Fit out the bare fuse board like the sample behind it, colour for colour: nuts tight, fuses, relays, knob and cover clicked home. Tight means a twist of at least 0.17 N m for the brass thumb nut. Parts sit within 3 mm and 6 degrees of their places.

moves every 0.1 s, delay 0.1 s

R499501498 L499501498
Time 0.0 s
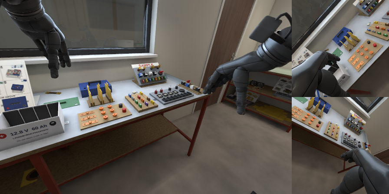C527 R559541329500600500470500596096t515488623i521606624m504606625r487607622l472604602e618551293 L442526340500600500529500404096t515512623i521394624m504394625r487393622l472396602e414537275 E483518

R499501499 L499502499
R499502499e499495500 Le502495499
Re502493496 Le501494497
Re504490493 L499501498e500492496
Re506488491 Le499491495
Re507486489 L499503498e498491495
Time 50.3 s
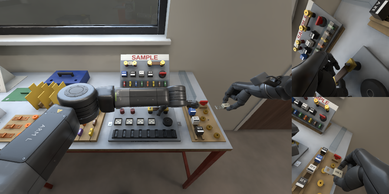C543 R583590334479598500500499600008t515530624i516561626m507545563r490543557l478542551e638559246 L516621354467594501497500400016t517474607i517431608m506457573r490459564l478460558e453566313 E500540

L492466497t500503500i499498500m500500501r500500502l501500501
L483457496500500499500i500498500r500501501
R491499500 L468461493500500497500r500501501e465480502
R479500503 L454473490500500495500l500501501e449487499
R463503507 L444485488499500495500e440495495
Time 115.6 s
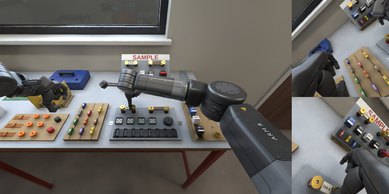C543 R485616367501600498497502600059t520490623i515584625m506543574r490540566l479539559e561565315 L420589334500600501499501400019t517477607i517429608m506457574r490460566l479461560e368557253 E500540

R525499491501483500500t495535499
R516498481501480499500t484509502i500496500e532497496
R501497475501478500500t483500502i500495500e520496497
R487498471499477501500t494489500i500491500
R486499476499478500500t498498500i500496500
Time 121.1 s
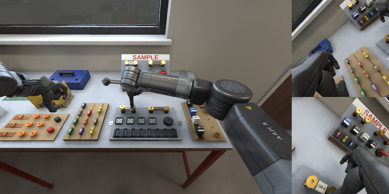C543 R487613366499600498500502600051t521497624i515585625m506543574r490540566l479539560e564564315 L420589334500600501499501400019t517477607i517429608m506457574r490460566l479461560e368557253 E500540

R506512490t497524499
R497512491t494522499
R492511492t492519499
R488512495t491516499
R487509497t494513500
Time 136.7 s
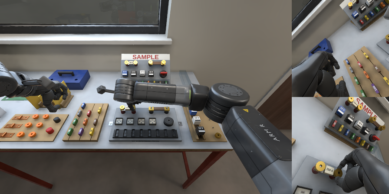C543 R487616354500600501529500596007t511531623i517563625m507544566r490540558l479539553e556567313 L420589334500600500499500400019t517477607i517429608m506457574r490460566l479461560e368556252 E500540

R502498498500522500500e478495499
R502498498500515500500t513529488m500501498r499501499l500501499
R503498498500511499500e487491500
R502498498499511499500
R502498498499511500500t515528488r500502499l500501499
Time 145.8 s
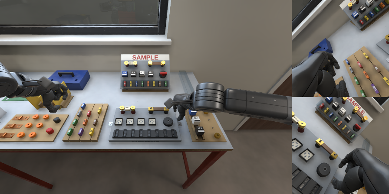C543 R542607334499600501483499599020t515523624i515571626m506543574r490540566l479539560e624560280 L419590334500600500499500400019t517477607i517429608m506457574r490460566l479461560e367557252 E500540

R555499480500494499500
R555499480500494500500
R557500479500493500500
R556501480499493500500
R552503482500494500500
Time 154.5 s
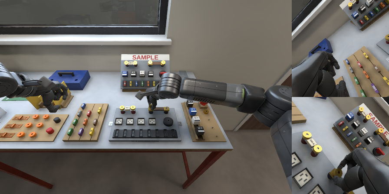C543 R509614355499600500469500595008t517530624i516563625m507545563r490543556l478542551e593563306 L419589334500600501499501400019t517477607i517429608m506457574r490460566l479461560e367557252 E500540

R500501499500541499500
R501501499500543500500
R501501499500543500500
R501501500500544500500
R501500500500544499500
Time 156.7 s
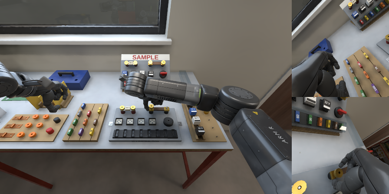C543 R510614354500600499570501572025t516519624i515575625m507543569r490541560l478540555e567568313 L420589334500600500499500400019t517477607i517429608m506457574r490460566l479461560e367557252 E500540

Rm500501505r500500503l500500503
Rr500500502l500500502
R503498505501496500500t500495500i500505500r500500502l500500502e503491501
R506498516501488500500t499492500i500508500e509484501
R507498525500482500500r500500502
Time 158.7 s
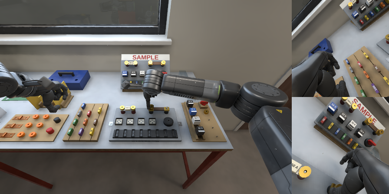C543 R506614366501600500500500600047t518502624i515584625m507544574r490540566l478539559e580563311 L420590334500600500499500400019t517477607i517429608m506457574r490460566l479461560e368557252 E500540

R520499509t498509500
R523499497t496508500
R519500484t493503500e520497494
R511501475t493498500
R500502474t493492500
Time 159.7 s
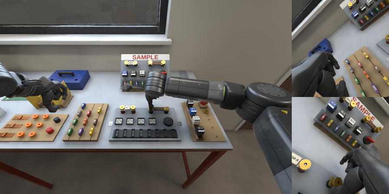C543 R506614362501600500501500600045t512503624i515584625m507544574r490540566l478539559e581563311 L419589334500600500499500400019t517477607i517429608m506457574r490460566l479461560e367557252 E500540

R505498520t503505501
R514497519t501509501
R520497511t498510500
R523497499t495509500e517496495
R519498486t491506500e519496494
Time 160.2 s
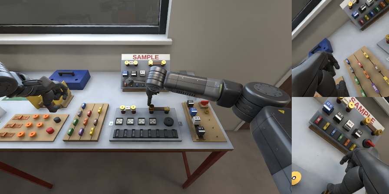C543 R511613368501600500501500600036t521513624i515584625m507544574r490540566l478539559e584563310 L420589334500600500499500400019t517477607i517429608m506457574r490460566l479461560e368557252 E500540

R510499475t493500500e515498495
R500501473t493496500e506501498
R490501477t496490500
R483500488t500489500
R481500500t503491500
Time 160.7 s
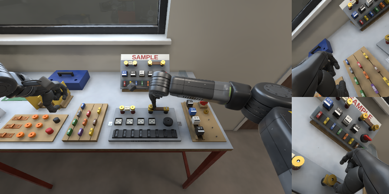C543 R509613359501600500501500600038t510511624i515584625m507544574r490540566l478539559e585563309 L419589334500600501499501400019t517477607i517429608m506457574r490460566l479461560e367557252 E500540

R486500513t504495500
R494500520t505498500
R505500522t504501500
R515499520t502505501
R521500511t498507501
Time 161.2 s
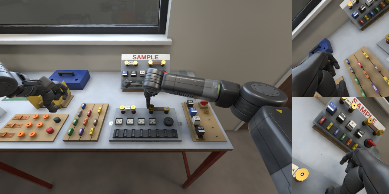C543 R507614367500600500501500600047t522502624i515584625m507544574r490540566l478539559e581564311 L420589334500600500499500400019t517477607i517429608m506457574r490460566l479461560e368557252 E500540

R523500498t493508501
R520501485t488507500e521497493
R513501475t486501499
R502501473t490494499
R490500479t495490500
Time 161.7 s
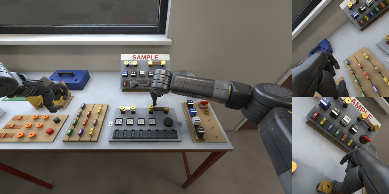C543 R513614362500600500501500600034t512515624i515584625m507544574r490540566l478539559e587563308 L419589334500600501499500400019t517477607i517429608m506457574r490460566l479461560e367557252 E500540

R484499492t499492500
R483499505
R488500515t504499500
R494499520
R504499522t507508501
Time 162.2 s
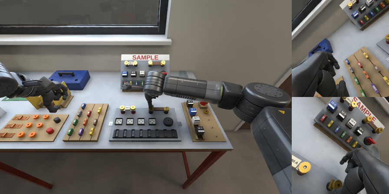C543 R506614364501600500500500600049t514500624i515584625m507544574r490540566l478539559e580564311 L419590334500600501499501400019t517477607i517429608m506457574r490460566l479461560e367557252 E500540

R515498520t502511501
R521499511t498512501
R524499497t495509500e520497494
R517499484t494503499e519497494
R508498476t496498500e513497496
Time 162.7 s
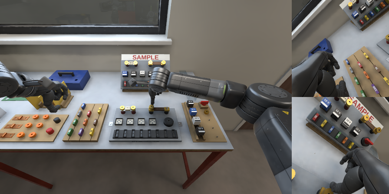C543 R513614366501600500501500600034t516515624i515584625m507544574r490540566l478539559e586563309 L420590334500600500499500400019t517477607i517429608m506457574r490460566l479461560e367557252 E500540

R498498479t498495500
R491500486t500493500
R490500494t502493500
R493500498t504494500
R497499499t505497500
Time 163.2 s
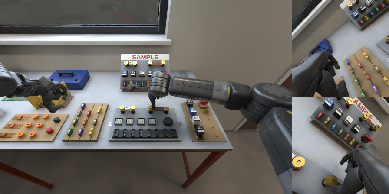C543 R511614361501600500500500600042t511507624i515584625m507544574r490540566l478539559e585563309 L419589334500600500499500400019t517477607i517429608m506457574r490460566l479461560e367557252 E500540

Rt506500500
Rt506501501
R499499500t506503501
R492499503t505504501
R486499508500500501500t503505500
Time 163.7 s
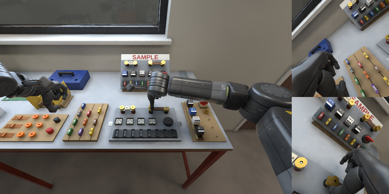C543 R509614361501600500500500600045t516504624i515584625m507544574r490540566l478539559e584563310 L419589334500600500499500400019t517477607i517429608m506457574r490460566l479461560e367557252 E500540

R489498514t502507500
R498498519t502509500
R509498519
R516499514t498506500
R518500502t497502500
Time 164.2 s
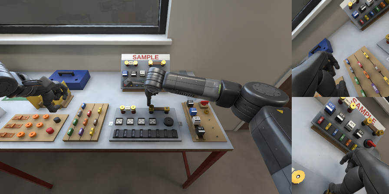C543 R509614368500600500501500600037t519512624i515584625m507544574r490540566l478539559e582564310 L420589334500600500499500400019t517477607i517429608m506457574r490460566l479461560e368557252 E500540

R515500489t496499500
R509500479t497497500e512498496
R502500475t497494500
R493500476t499489500
R484500483t502487500
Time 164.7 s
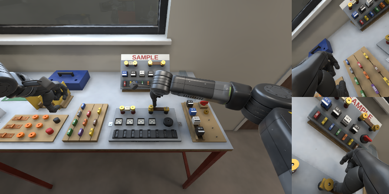C543 R512614361500600500501500600035t511514624i515584625m507544574r490540566l478539559e587564308 L419589334500600500499500400019t517477607i517429608m506457574r490460566l479461560e367557251 E500540

R479499496t504490500
R482499509t503497500
R491499517t501502500
R501500520t500504500
R511500518t500505500
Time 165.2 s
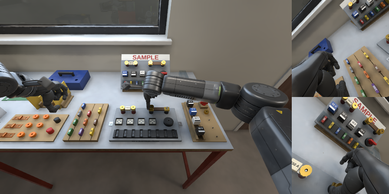C543 R506615365500600500500500600044t517505624i515584625m507544574r490540566l478539559e580564311 L420590334500600500499500400019t517477607i517429608m506457574r490460566l479461560e368557252 E500540

R517499513t498506500
R521499503e514496496
R521499493t493503500
R514499482t493499500
R506500476t492495501
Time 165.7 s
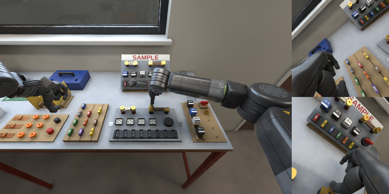C543 R513614366500600500501500600030t517519624i515584625m507544574r490540566l478539559e586563309 L420590334500600500499500400019t517477607i517429608m506457574r490460566l479461560e367557252 E500540

R495501480t493490501
R489501487t498488501
R490500495t501492500
Rt505495500
Rt506499500
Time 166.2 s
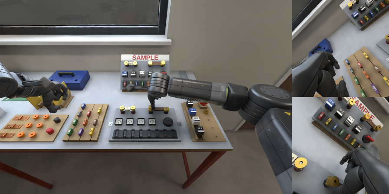C543 R510615361500600500500500600044t509505624i515584625m507544574r490540566l478539559e585564309 L419590334500600500499500400019t517477607i517429608m506457574r490460566l479461560e367557252 E500540

Rt507501500
Rt507502500
R500498495500499500500t507504500
R499498489500496500500
R501498486500491500500t503501500i500495500
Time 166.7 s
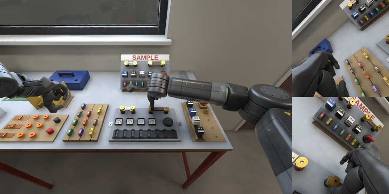C543 R509615359500600500498500600042t516507624i515584625m507544574r490540566l478539559e586564309 L419590334500600500499500400019t517477607i517429608m506457574r490460566l479461560e367557252 E500540

R506499489500485500500t499498500
R507500492500481500500i500490500
R504500492500479500500t498504500i500499500e518497493
R499500492500478501500t499511500i500494499m500500499r500501498l500500499
R497499494500478501500t500506500i500497500m499500500r500501500l501500500
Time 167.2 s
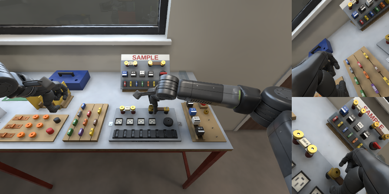C543 R510615355500600500469500595035t515510624i515576625m507544574r490540566l478539559e593563306 L419589334500600500499500400019t517477607i517429608m506457574r490460566l479461560e367557252 E500540

R496499497500478500500t500508500i500496500
R497499498500478500500t500510500i500497500m500500501r500500501l500500501
R498498498500483500500t500506500i500495500m501500500r500500499
R500498498500491501500t500500501i500499500m500500501r500499500
Rt500502500i500499500
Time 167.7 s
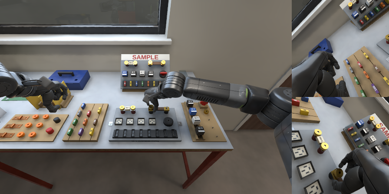C543 R509615354500600500442500581022t515520624i515570625m507544574r490540566l478539560e596563304 L419589334500600500499500400019t517477607i517429608m506457574r490460566l479461560e367557252 E500540

Rt500505499i500496499m499500500
Rt501513498i501489498m500500497r500500497l501500498
Rt500504500i500498500m501500500r500501500l501500500
Rt500506501i500496501m500500501r500500501
R502498500t499507501i499505501
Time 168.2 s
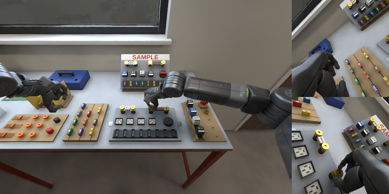C543 R509615354500600500442500581012t515527624i516566625m507543574r490540566l479539559e597564304 L419589334500600500499500400019t517477607i517429608m506457574r490460566l479461560e367557252 E500540

R503498500t500510498i501490498m500500499r500500499l500500499
Rt502521492i503477492m500500497r500500497l500500497
Rt503529487i505469487
R501498499500502500500m500500497r500500497l501500497
R501498499500511500500t503530487i506471487m500500497r500500497
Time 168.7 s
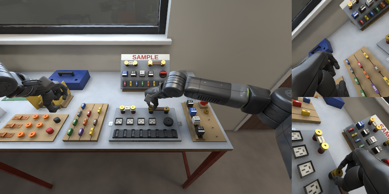C543 R509614354500600500442500582007t516531624i516563625m506544571r490540563l479539557e597564304 L419589334500600500499500400019t517477607i517429608m506457574r490460566l479461560e367557252 E500540

R501497499500521500500i505471487m500500497r500500497l500500498
R501497499500528500500m500500497r500500497l500500498e486497507
R501497499500530500500m500500497r500500497l500500498
R502497500501530500500
R502498499501530500500m500500497r500501498l500501498
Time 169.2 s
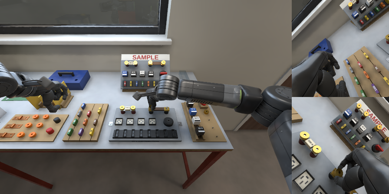C543 R509615354500600500480500598007t513531624i516563625m506544566r491540559l479540553e591564307 L419590334500600500499500400019t517477607i517429608m506457574r490460566l479461560e367557252 E500540

R502497499500530500500
R502497499500530499500e475499509
R502497499500530499500t508530487m500501498r499501499l500501499
R503497499500529499500
R503497499500523500500
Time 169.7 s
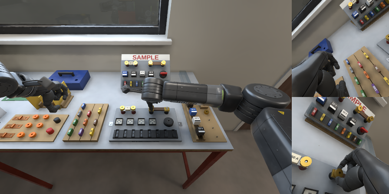C543 R509615354500600501528499596007t510532624i516563625m507545563r490541557l478541552e580565310 L420590334500600500499500400019t517477607i517429608m506457574r490460566l479461560e368557252 E500540

R503498499500516500500t511530487r500502499
R503498498500512500500
R503498498500511499500e489497503
R503498498499511499500t514530487
R503498498499510499500
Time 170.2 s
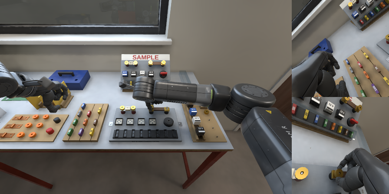C543 R509614354500600501548499588007t509531623i517562625m507545563r490543556l478541551e574565312 L420589334500600500499500400019t517477607i517429608m506457574r490460566l479461560e368556251 E500540

R503498498499510500500
R501499499500498500500
Rt515531487i504473488
R502498498500495500500
hold
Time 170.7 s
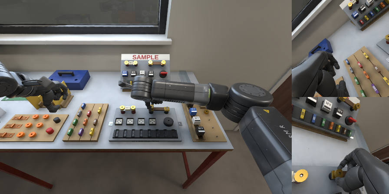C543 R509614354500600502549499587008t510531624i516562625m507545563r490543556l478541551e574565312 L420589334500600501499501400019t517477607i517429608m506457574r490460566l479461560e367556252 E500540

Rt516531486
R501499499500500500500
hold
hold
hold
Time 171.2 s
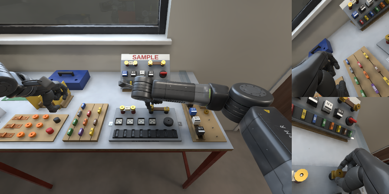C543 R509614355500600502548499588008t511530624i515562625m507545563r490543556l478541551e574565312 L420589334500600500499500400019t517477607i517429608m506457574r490460566l479461560e367557252 E500540

Rt512523492i503481493
R501498498t504507499i501494499
Rt500499500i500501500
Rt500499500i500501500
R501499498t501498500i500502500
Rt501498500i500502500
Rt502493500i500506500m500499502r500499502l500499502
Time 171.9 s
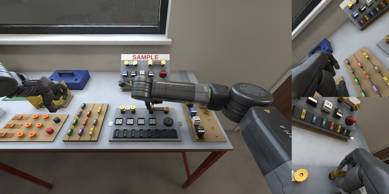C543 R509614354500600502549499587013t511527624i516566625m507545563r490543556l478541551e574565312 L420589334500600500499500400019t517477607i517429608m506457574r490460566l479461560e367557252 E500540

Rt503494500i499507500m500499506
Rt503497500m500499508r500498506l500498505
Ri499501500m500499507r500499504
Rt502501500i500499500m500500505
Rr500500502l501500502
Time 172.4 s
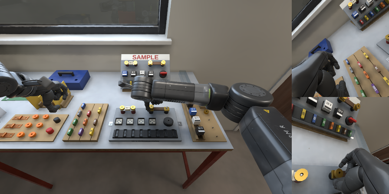C543 R509614354500600501549499587020t514523624i515572625m507543572r490541562l478539556e574565312 L419589334500600500499500400019t517477607i517429608m506457574r490460566l479461560e367557252 E500540

R501496499r500500502
R504487499m500501502r500500502l501500502
R509479499500498500500r500500502l500500502
R517481499500491500500r500500502
R525487499500484500500
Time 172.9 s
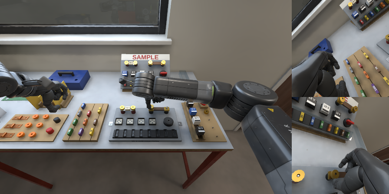C543 R512609354500600501545499589020t515523624i515571625m507544574r490541565l479539559e578563311 L420589334500600500499500400019t517477607i517429608m506457574r490460566l479461560e368557252 E500540

R531494499500480500500
R534497500500479500500
R534499501500479500500e546496480
R534500500500479500500e545496477
R535499500500479500500
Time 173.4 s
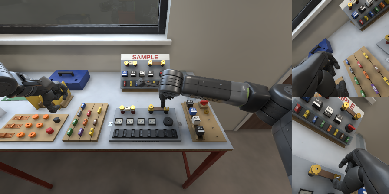C543 R526608355500600501513499599020t515523624i515571625m507544574r490541565l478539559e599561303 L419589334500600500499500400019t517477607i517429608m506457574r490460566l479461560e367557252 E500540

R536498499500479500500
R536498499500480501500
R536499499500480501500
R535499499499479500500
R535499499500479500500 L501499499
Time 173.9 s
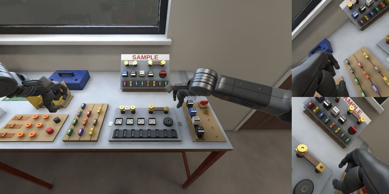C543 R543608355500600501478499598020t515523624i515571625m507544574r490541565l478539559e617561289 L419589334500600500499500400019t517477607i517429608m506457574r490460566l479461560e367557252 E500540

R535498499500479500500
R536499499500479500500
R535499500500479500500
R535499500500479500500
R535499500500479500500e512497482
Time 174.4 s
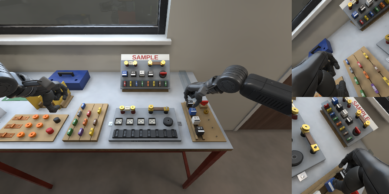C543 R559607355500600500446499584020t515523624i515571625m507544574r490541565l478539559e626561277 L419589334500600501499501400019t517477607i517429608m506457574r490460566l479461560e367557252 E500540

R536499500500479500500
R536500500500479500500
R536499501500479500500
R533501500500479499500
R528503500500481499500
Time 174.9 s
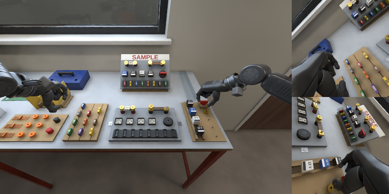C543 R576607355499600500421499561020t515523624i515571625m507544574r490541565l478539559e629561272 L419589334500600501499501400019t517477607i517429608m506457574r490460566l479461560e367557252 E500540

R521510500500486500500
R514517501500492500500
R507523501
R501524500
R499520500
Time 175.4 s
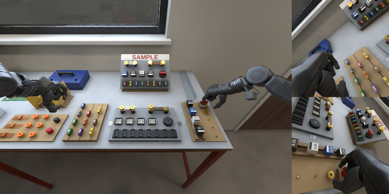C543 R582616355500600500413500550020t515523624i515571625m507544574r490541565l478539559e629565273 L419589334500600500499500400019t517477607i517429608m506457574r490460566l479461560e367557252 E500540

R499514500
hold
R500502499
hold
hold
hold
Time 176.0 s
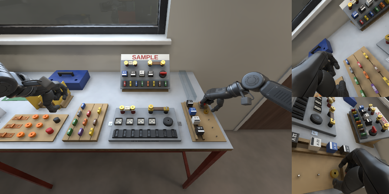C543 R582620356500600500413500550020t515523624i515571625m507544574r490541565l478539559e628566273 L419589334500600500499500400019t517477607i517429608m506457574r490460566l479461560e367557252 E500540

hold
hold
R499499500
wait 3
R499503498
R499508497
R500511498
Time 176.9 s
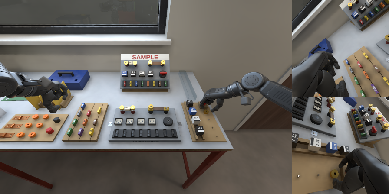C543 R582621356500600500413500550020t515523624i515571625m507544574r490541565l478539559e628567273 L419589334500600500499500400019t517477607i517429608m506457574r490460566l479461560e367557252 E500540

R500510499e499501502
Re499500502
R499501499
hold
hold
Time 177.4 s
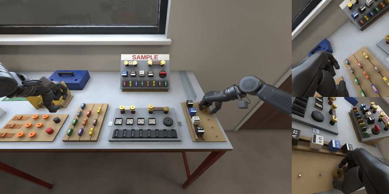C543 R582624355500600500413500550020t515523624i515571625m507544574r490541565l478539559e628567273 L419589334500600501499500400019t517477607i517429608m506457574r490460566l479461560e367557252 E500540

hold
Rt500504500i500495500
Rt500510500i500489500
Rt500502500i500497500
Rt500508499i501492498m500500498r500500499l501500498
Rt501514496i502487495m500500497r500500497
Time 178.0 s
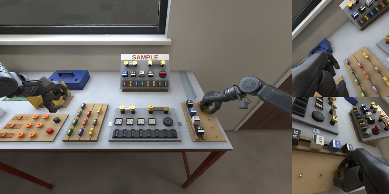C543 R582624355500600500414500550012t515528624i515565626m507544574r490541565l478539559e628567273 L419589334500600500499500400019t517477607i517429608m506457574r490460566l479461560e367557252 E500540

Rt502517495i503484495l501500497
Rm500500497r500500497
R500499499m500500497r500500497l501500498
R500495499m500500497l500500498
R500489499t501514496i501485495m500500497r500500497l500500498
